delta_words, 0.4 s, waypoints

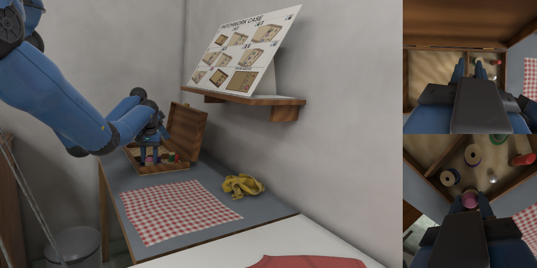R -197 368 985, 0 99 17, 100 0 -2, 38. L -149 297 1128, 54 82 19, 33 0 -94, 27. Base. Camera 420, 2 24 97, 100 -6 0

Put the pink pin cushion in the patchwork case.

R left 2 down 10 close 38 B500500500
